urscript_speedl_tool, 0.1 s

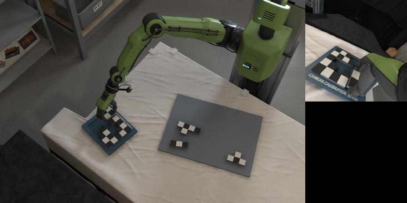R -238 1701 955, 7 99 -8, -74 0 -67, 51, tips 15 13 125, 24 78 125, 7 78 125, -10 43 55. Base. Camera 1753, -1 86 52, 100 1 0

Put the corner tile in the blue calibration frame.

speedl(in_tool([0.002, 0.002, -0.017, 0.00, 0.00, 0.00]), a=5)
rq_move(161)
set_thumb([0.000, 0.000, 0.000])
set_index([0.000, 0.000, 0.000])
set_middle([0.000, 0.000, 0.000])
set_ring([0.000, 0.000, 0.000])
set_base([0.000, 0.000, 0.00])
